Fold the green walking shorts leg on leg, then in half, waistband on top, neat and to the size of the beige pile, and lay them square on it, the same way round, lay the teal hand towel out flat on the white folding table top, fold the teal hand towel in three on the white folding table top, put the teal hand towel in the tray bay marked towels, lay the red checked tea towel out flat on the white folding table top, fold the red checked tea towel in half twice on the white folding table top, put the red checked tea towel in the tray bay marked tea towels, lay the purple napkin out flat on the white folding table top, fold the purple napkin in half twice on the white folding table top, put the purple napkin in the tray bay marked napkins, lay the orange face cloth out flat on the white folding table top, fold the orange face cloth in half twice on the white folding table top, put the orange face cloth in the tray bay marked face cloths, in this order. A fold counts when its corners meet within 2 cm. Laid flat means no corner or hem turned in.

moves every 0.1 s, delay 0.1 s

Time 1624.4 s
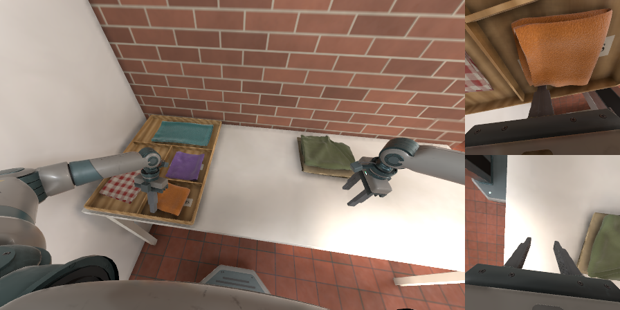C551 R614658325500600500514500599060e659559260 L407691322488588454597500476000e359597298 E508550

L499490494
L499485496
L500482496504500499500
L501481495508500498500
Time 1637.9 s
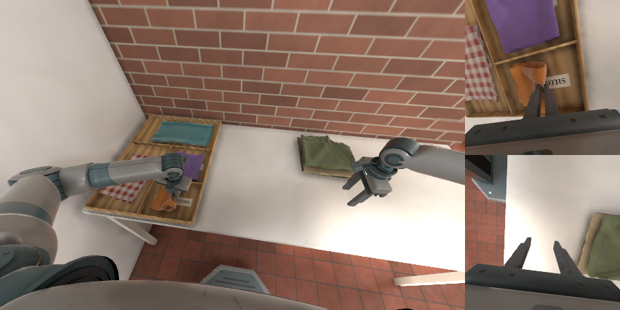C551 R614658325500600500514500599060e659559260 L430682338476597505595524478010e368603305 E508550

L494491501
L490485501499500497500
L487482502499500497500
L485480502499500496500
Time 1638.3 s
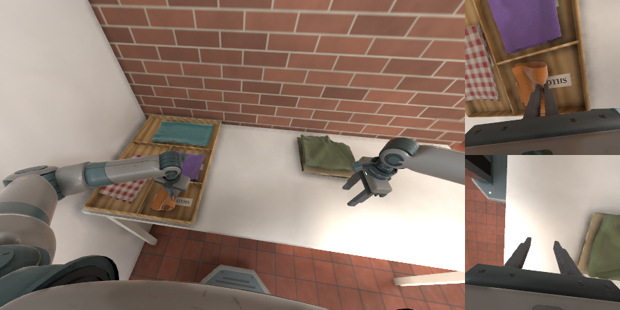C551 R614658325500600500514500599060e659559260 L429680338477597505595523478010e366601304 E508550

L484480501499500496500
L483480501499500495500
L482482501498500494500
L482482502498500492500
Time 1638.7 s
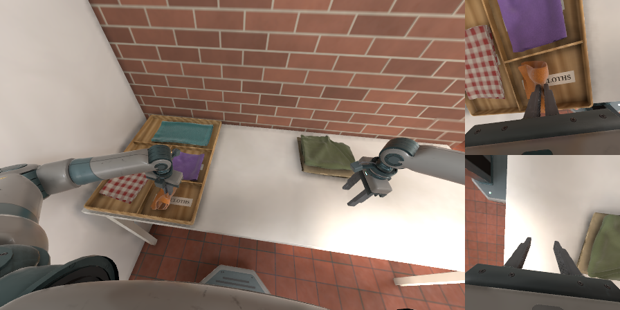C551 R614658325500600500514500599060e659559260 L424674339482598504596518478009e358594300 E508550

L482483503498500491500
L482484503498500491500
L482485502498500490500
L483486502498500489500
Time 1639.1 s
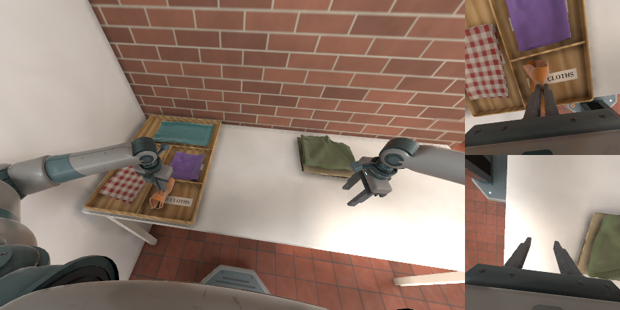C551 R614658325500600500514500599060e659559260 L418669340491600502597509477009e352587294 E508550

L483488502498500488500
L484490502497500487500
L486491502497500487500
L488493502498500488500
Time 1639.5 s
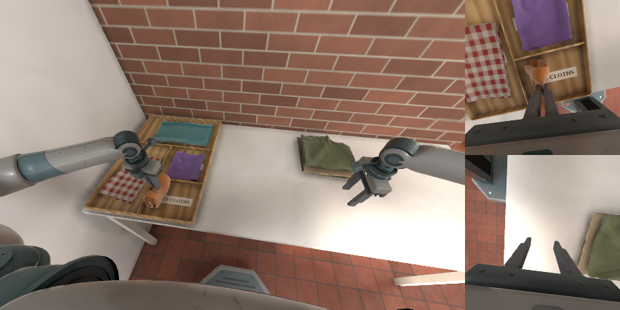C551 R614658325500600500514500599060e659559260 L413665341504600499597496477009e346580287 E508550

L491495502498500490500
hold
hold
hold
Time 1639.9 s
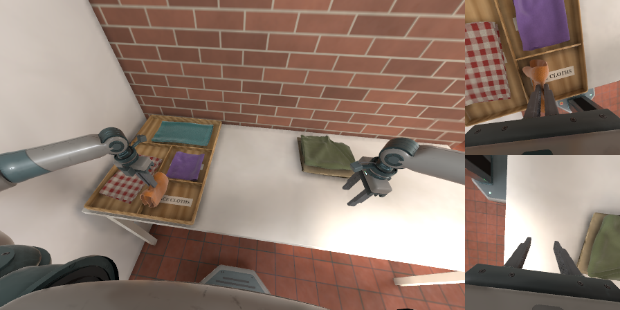C551 R614658326500600500514500599060e659559260 L410664341513599497596487477009e344578284 E508550

hold
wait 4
L501498499
hold
hold
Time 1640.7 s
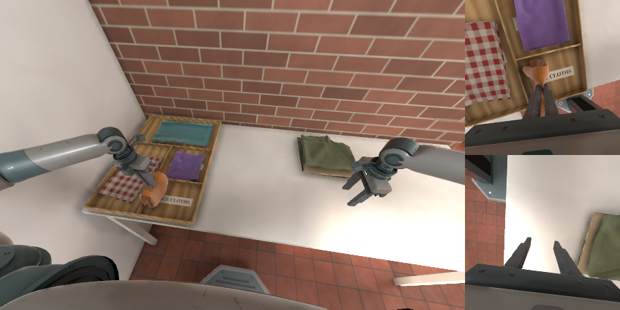C551 R614658325500600500514500599060e659559260 L410664342513599497596486477009e343577284 E508550

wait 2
L499496499
L499492499
L499487499
L500484499
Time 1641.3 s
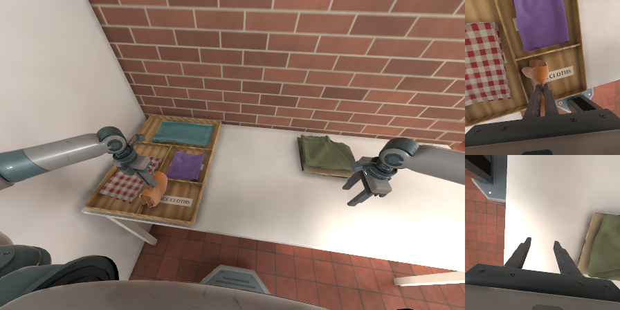C551 R614658325500600500514500599060e659559260 L410663342513599497596486477009e343577284 E508550

L499482499
L499482500
L499483499
L499486499
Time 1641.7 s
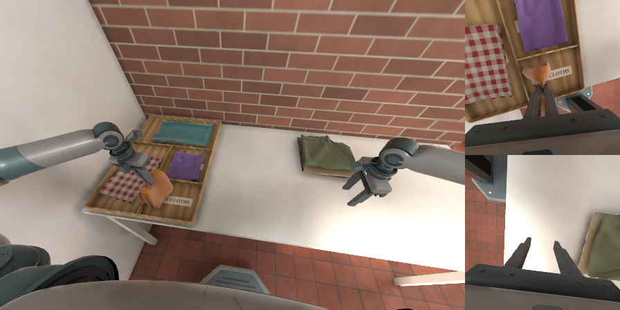C551 R614658325500600500514500599060e659559260 L410657342513599497596486477009e342575284 E508550

hold
hold
hold
hold
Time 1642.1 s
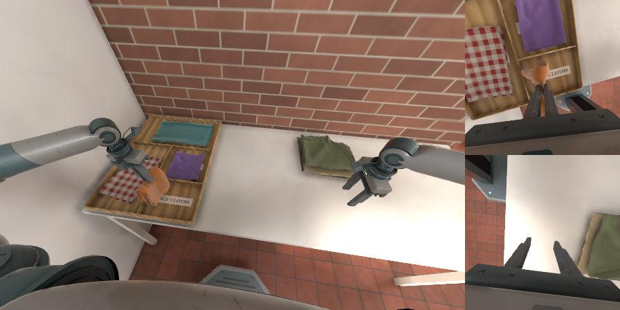C551 R614658326500600500514500599060e659559260 L410655342513599497596486477009e342574283 E508550

hold
hold
hold
hold
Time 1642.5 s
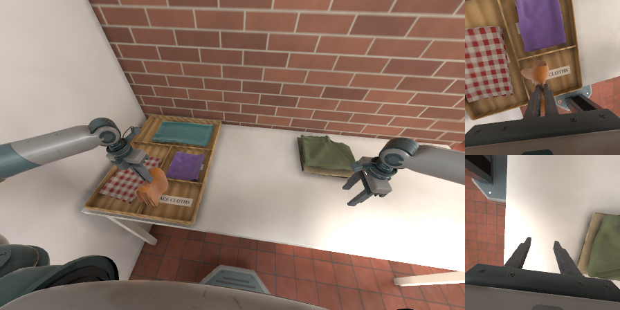C551 R614658325500600500514500599060e659559260 L410655342513599497596486477009e342574283 E508550

hold
hold
hold
hold
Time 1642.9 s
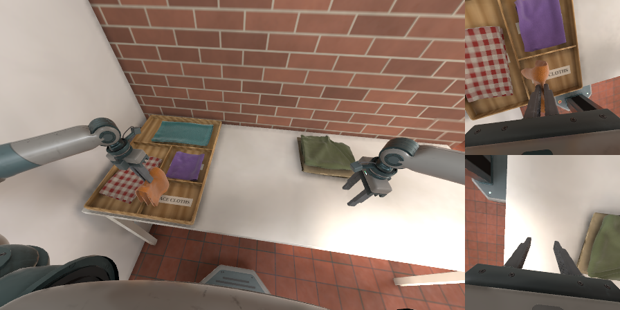C551 R614658325500600500514500599060e659559260 L410655342513599497596486477009e342574283 E508550

hold
hold
hold
L498499499501499504500e502499505
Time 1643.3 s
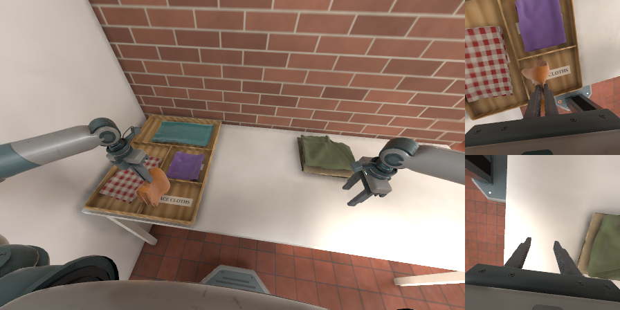C551 R614658325500600500514500599060e659559260 L410655342513599497596486477009e342574283 E508550

L495499498502499508500
L492500498503499514500
L489500498504499518500
L488500498505499521500
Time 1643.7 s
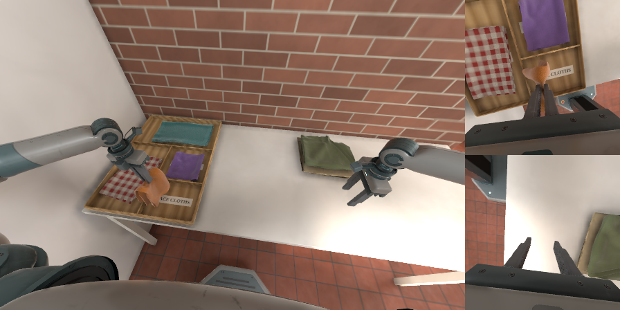C551 R614658326500600500514500599060e659559260 L408655342507600498597493478009e343574285 E508550

L488498499505498523500
L487498499505498524500
L488497499505498524500
L489497499505499521500
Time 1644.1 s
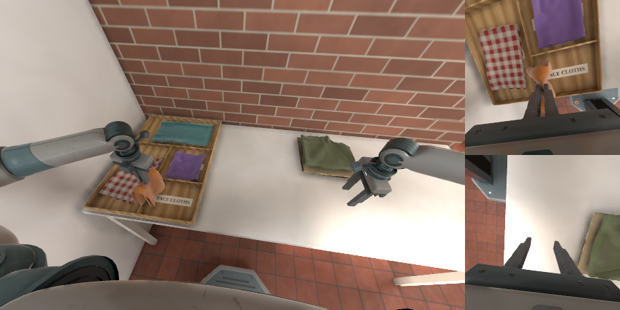C551 R614658325500600500514500599060e659559260 L404655341481598503596519480009e348579292 E508550

L491497498504499517500
hold
hold
L498499499501500503500
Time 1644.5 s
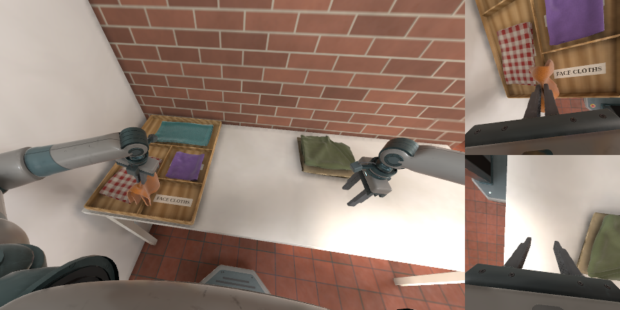C551 R614658325500600500514500599060e659559260 L402655341466594507592535482009e351582295 E508550

hold
hold
hold
hold
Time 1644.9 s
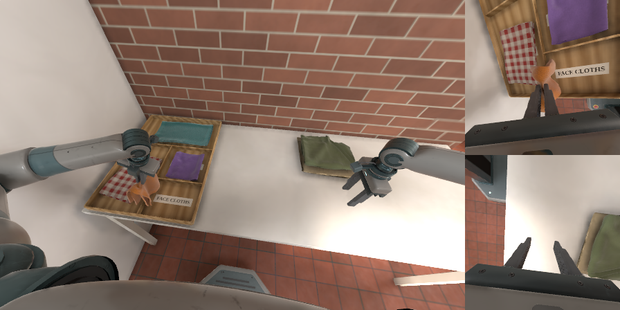C551 R614658325500600500514500599060e659559260 L401655341463593507591537482009e351583296 E508550

hold
hold
hold
hold
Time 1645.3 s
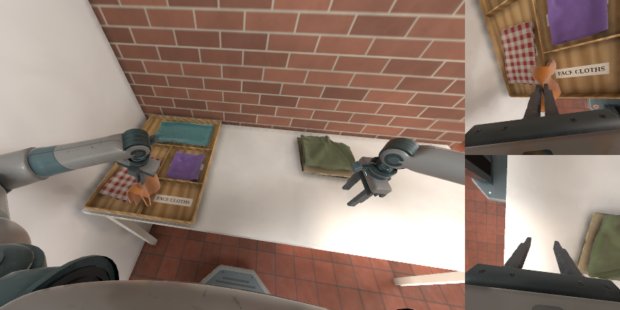C551 R614658325500600500514500599060e659559260 L401655341463593507591537482009e351583296 E508550

hold
hold
hold
hold
L499499499499500497500
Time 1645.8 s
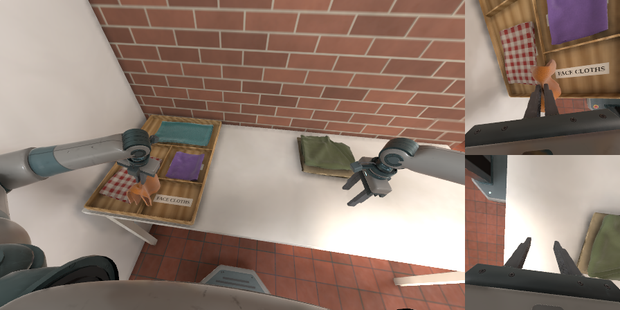C551 R614658325500600500514500599060e659559260 L401655341463593507591537482009e351583296 E508550

L499500499499500493500
L498500499498500488500
L498500499497501484500
L498500499496501482500
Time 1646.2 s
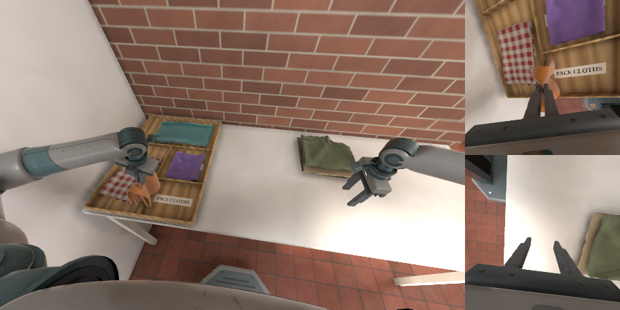C551 R614658325500600500514500599060e659559260 L401655341469595506593532482009e349581294 E508550

L499500499496501480500
L499500499496500480500
L499499500497500480500
L500498500496500480500
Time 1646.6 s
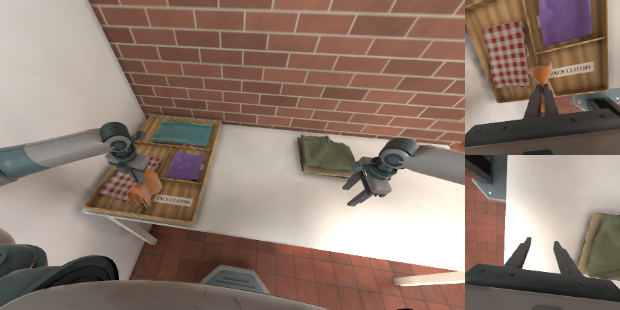C551 R614658325500600500514500599060e659559260 L401656341488599502597512480009e344575286 E508550

L500498500497501480500
L500497500497501482500
L499498500498500486500
L500498500499500490500
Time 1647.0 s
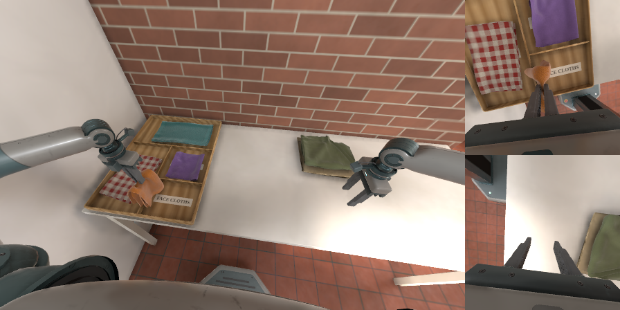C551 R614658326500600500514500599060e659559260 L400655341508600498597491479009e340570280 E508550

hold
hold
hold
hold
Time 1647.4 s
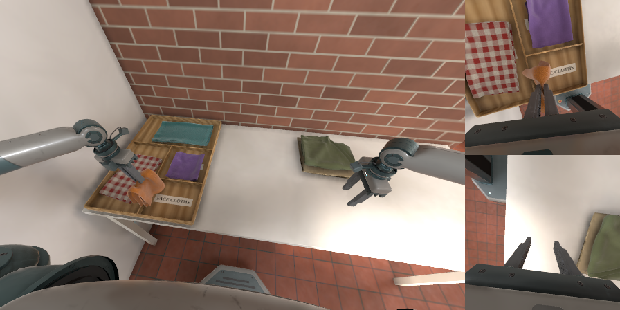C551 R614658326500600500514500599060e659560260 L400655341516599497596483479009e339569277 E508550

hold
hold
hold
hold
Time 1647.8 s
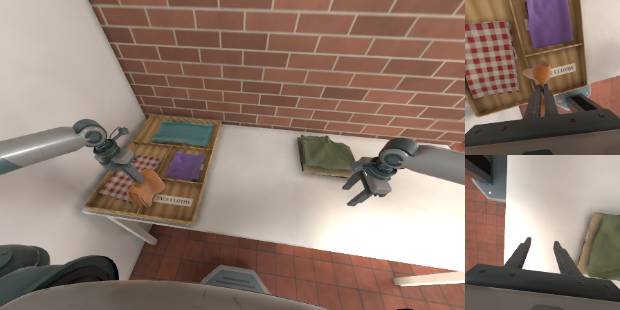C551 R614658326500600500514500599060e659560260 L400655341517599497596483479009e339569277 E508550

hold
L499500499500497503500
L498502500501494506500
L499504500501492509500
L501506499502492511500
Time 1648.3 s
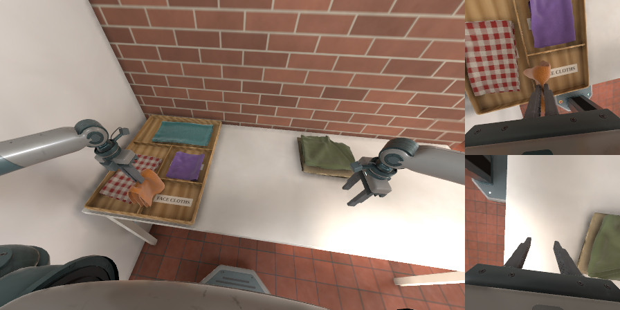C551 R614658326500600500514500599060e659559260 L400656341512599498598488484009e340570279 E508550

L506507498502492511500
L510508498502494510500
L514509497501496507500
L515509497
